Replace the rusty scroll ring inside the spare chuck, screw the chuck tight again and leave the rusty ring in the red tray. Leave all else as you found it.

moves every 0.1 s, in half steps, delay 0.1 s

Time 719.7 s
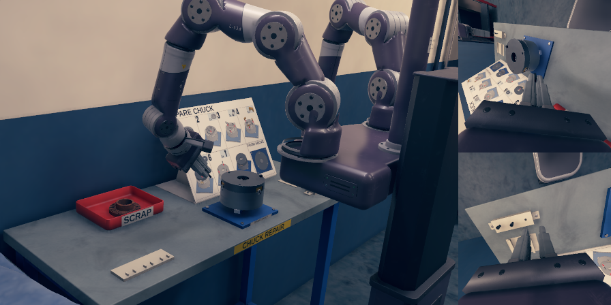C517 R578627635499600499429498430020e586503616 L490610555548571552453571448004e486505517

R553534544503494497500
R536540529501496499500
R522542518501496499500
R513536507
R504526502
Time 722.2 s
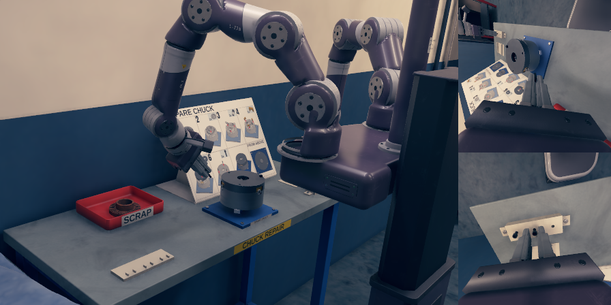C517 R588643644500600500432500427017e593517628 L490610555548571552453571447004e486505517

hold
hold
hold
R501498499500500500483
hold
hold
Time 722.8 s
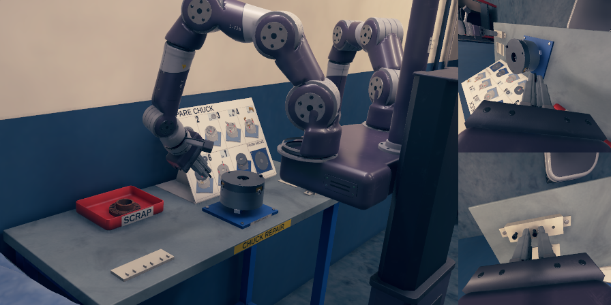C517 R588644644500600500432500426009e592518629 L490610555548571552453571447004e486505517

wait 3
R501496499
R501492499
R501488499
R501484499
R501480499500498500500
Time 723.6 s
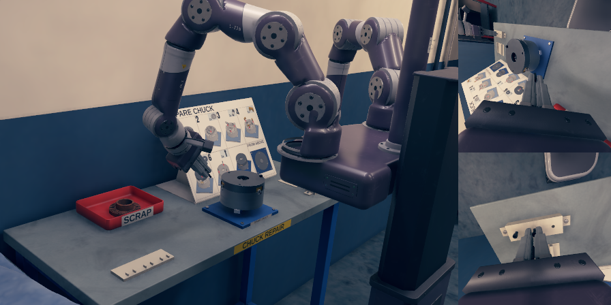C517 R588642644500600500432500426009e593517628 L490610555548571552453571447004e486505517

R500476497500496500500
R497466494500488500500
R493458490500476500500
R486450485500464500500
R479446478500456500500
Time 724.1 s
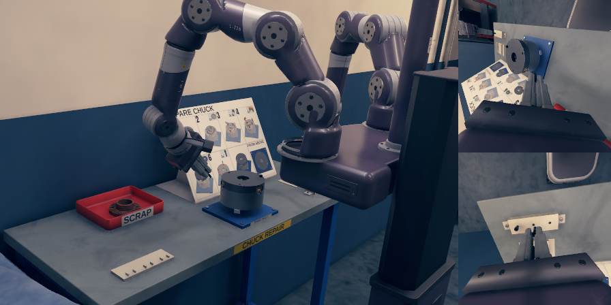C517 R587635643500600500439500421009e593510625 L490610555548571552453571447004e486505517

R466452467499450501500
R450460456499446501500
R442468450499446499500
R441470449499444499500
R439470447499444501500
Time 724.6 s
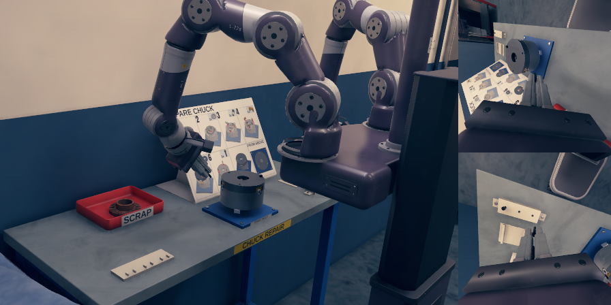C517 R577624634501600500480501402009e587500615 L490610555548571552453571447004e486505517

R439470447497444503500
R439472450499444501500
R440474454499442501500
R443478460499440501500
R447482465499438501500
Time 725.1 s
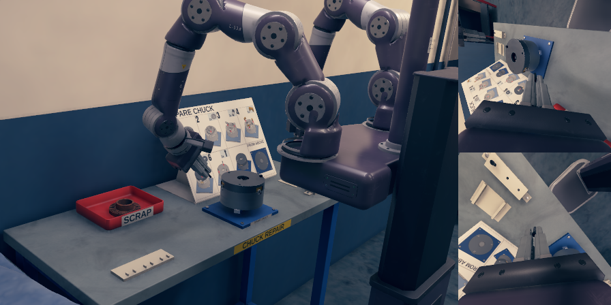C517 R561616622501600501530500405009e578494603 L490610555548571552453571447004e486505517

R447488470499436501500
R448490475499436501500
R448490475499434501500
R450492473499434501500
R448492475499436501500
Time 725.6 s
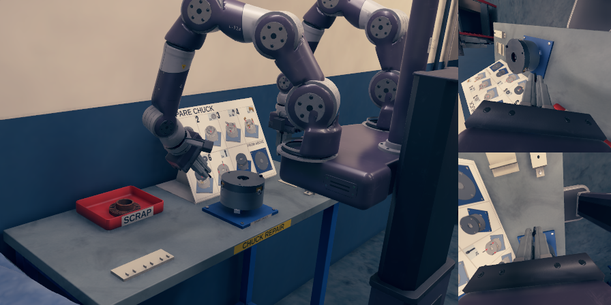C517 R547613614501600500577500436009e572493596 L490610555548571552453571447004e486505517

R448492477499436501500
R448494477499434501500
R448494475500434503500
R447496473500436503500
R447500473499436501500
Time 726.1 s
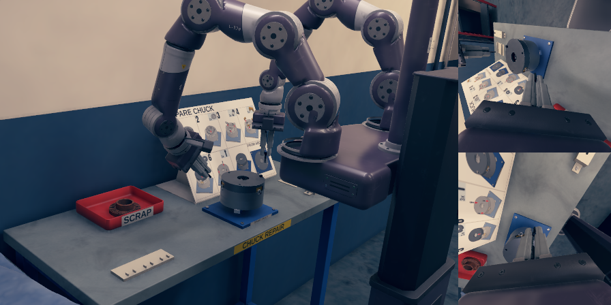C517 R533612608500600500600500491009e565494591 L490610555548571552453571447004e486505517

R446502474500436500500
R444502476500436503500
R444502476500436503500
R446502474499436501500
R448502475499438501500
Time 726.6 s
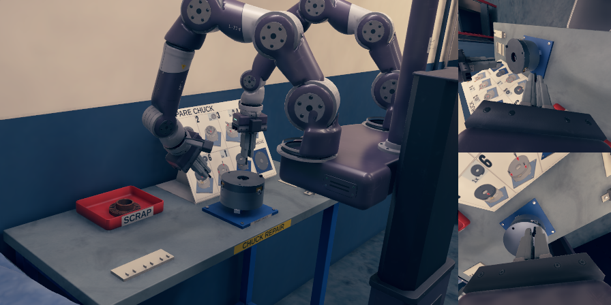C517 R518612602500600500588500547009e557499587 L490610555548571552453571447004e486505517

R454504478499442501500
R467508482500450503500
R479512487500458503500
R492512491500470500500
R499510496500484500500
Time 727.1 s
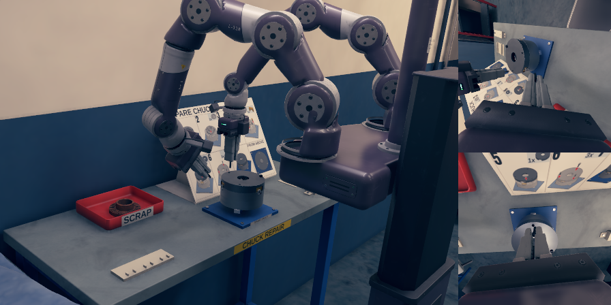C517 R507614596500600500555500583009e551504584 L490610555548571552453571448004e486505517

R503506497500494500500
hold
hold
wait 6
R504498502
R506498503
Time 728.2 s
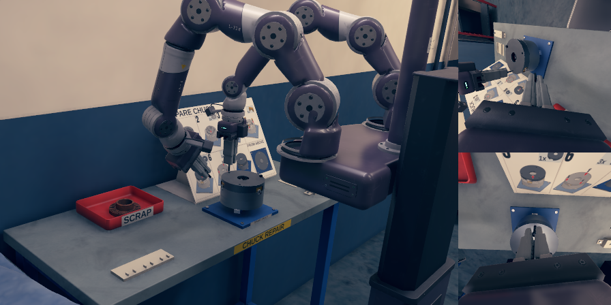C517 R507616595501600500549500587009e550505584 L490610555548571552453571448004e486505517

hold
hold
hold
R504500499498498504500
R504500499497498506500
R504500499
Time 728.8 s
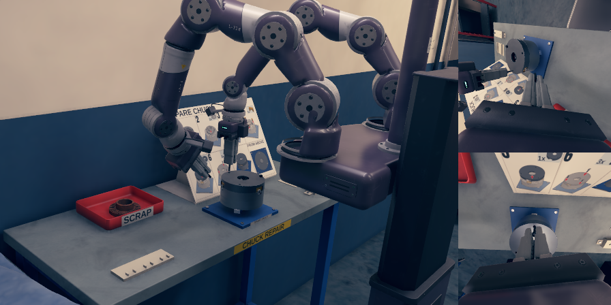C517 R507616596500600499548501587009e550505584 L490610555548571552453571448004e486505517

R503500500499500501500
R503502500499500501500
hold
R503500500
hold
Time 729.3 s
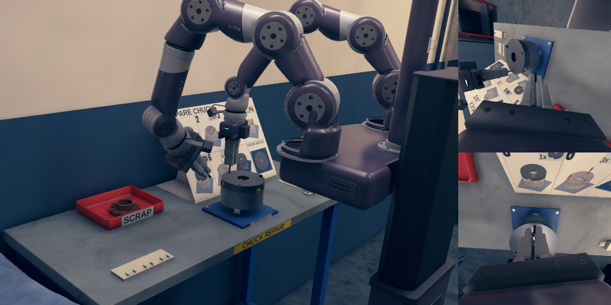C517 R507617596498600498548503588009e551505585 L490610555548571552453571448004e486505517

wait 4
R503500500
R503502500
R503502500
R503504500
R503506500
R503508500
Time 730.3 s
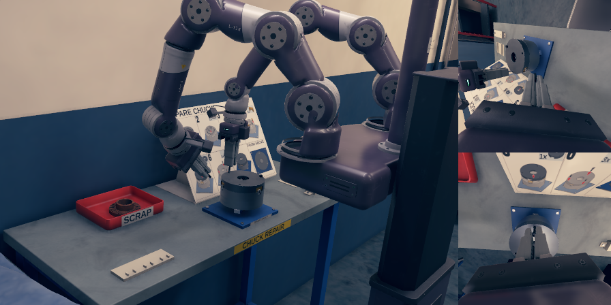C517 R507618596498600498548503588009e550506585 L490610555548571552453571448004e486505517

R503508500
R503508500
R503508500
R503508500
R503506500
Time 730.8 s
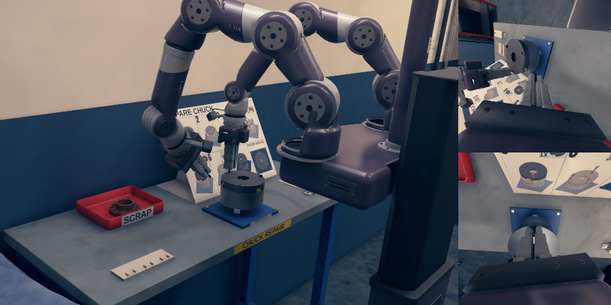C517 R507620596498600498548503588009e549508585 L490610555548571552453571448004e486505517

R504504499
R504502499
R504502499
R504500499
hold
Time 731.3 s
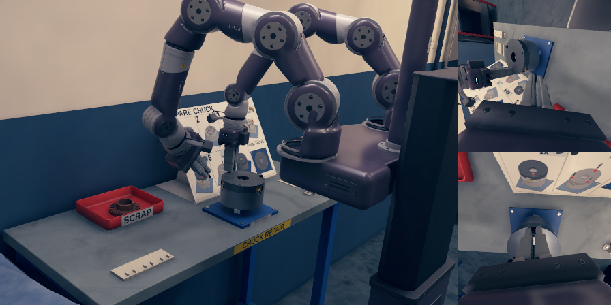C517 R507622595498600498548503588009e549508585 L490610555548571552453571448004e486505517

hold
hold
hold
hold
R504498499
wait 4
R506498497
hold
hold
R506498497
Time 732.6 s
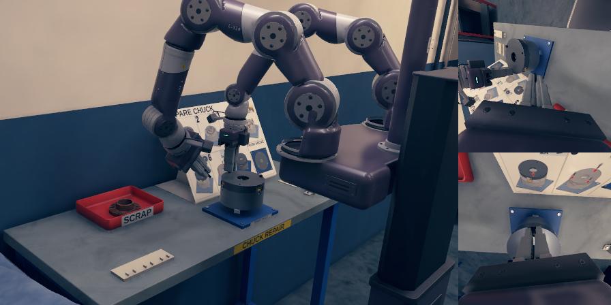C517 R507622595497600498548503588009e549508585 L490610555548571552453571448004e486505517

hold
R506498497
hold
hold
hold
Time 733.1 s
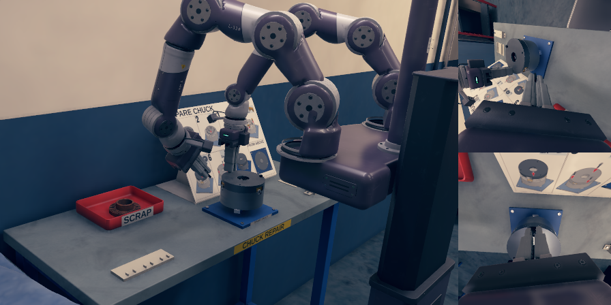C517 R507622595497600498548503588009e549508585 L490610555548571552453571448004e486505517

hold
hold
R504498496
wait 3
R504498499
hold
R503500500
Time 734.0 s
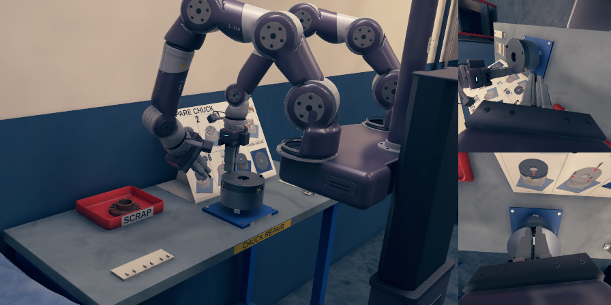C517 R507622595497600498548503588009e549508585 L490610555548571552453571448004e486505517

hold
R501500501
hold
hold
hold
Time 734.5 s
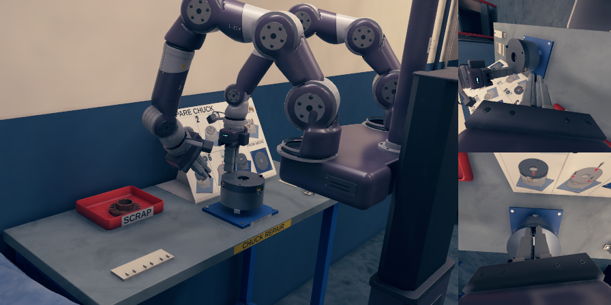C517 R507622595498600498548503588009e549509585 L490610555548571552453571448004e486505517

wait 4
R503500500
R503502503
R503502503
R503502500
hold
R503500503
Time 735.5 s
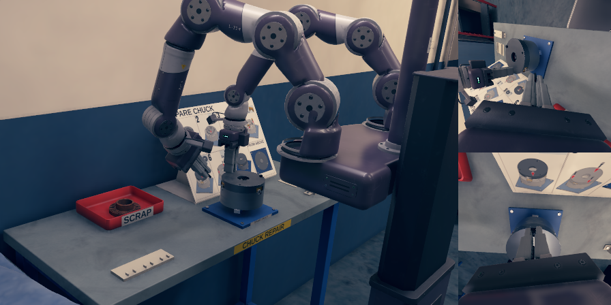C517 R507623595498600498548503588009e549509585 L490610555548571552453571448004e486505517

R503500503
hold
hold
hold
hold
hold
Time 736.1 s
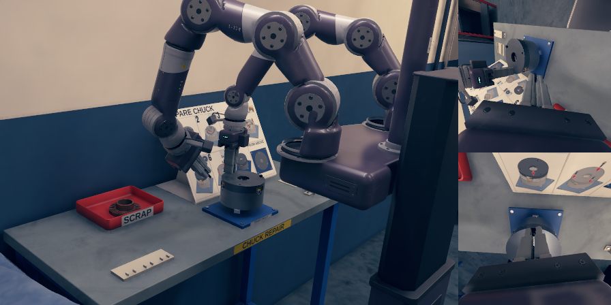C517 R507623595498600498548503588008e548510585 L490610555548571552453571448004e486505517

R503498503501500499500
R501498501503500497500
hold
R500498503504504499500
R500498503503516500500
R500498503501534499500
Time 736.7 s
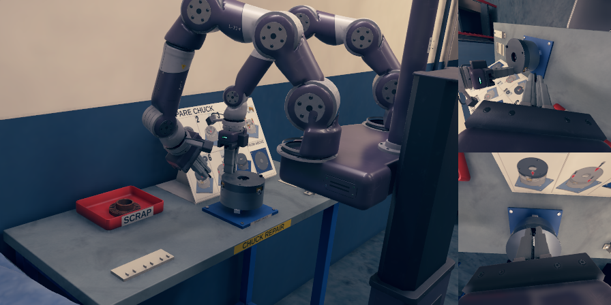C517 R507623595500600499549501587008e548510585 L490610555548571552453571448004e486505517

R500500503500568500500
R500500503501598501500
R501498504501614501500
R501498504500616500500
R501498504500616500500
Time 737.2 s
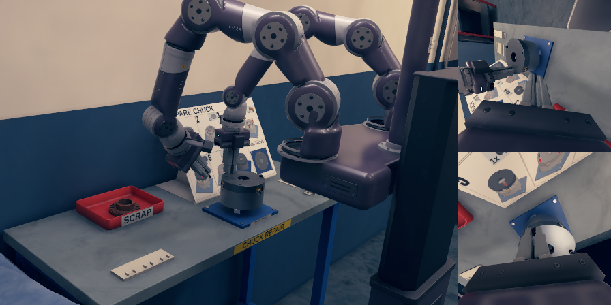C517 R507623595500600499592500539008e548510585 L490610555548571552453571448004e486505517

R501498504501618499500
R503498506501618499500
R504498504501616499500
R504498504503616500500
R504498504501618499500
